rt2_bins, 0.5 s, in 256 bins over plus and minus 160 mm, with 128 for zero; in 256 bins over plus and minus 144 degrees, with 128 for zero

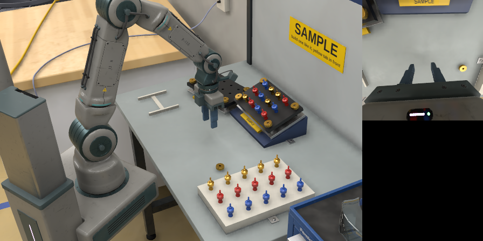R 428 -150 882, 1 1 -100, -43 -90 -1, 42. Base. Camera -667 -939 1782, 64 53 -55, 60 -80 -7

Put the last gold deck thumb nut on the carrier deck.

0 58 56 104 128 128 162 157 128 128 128
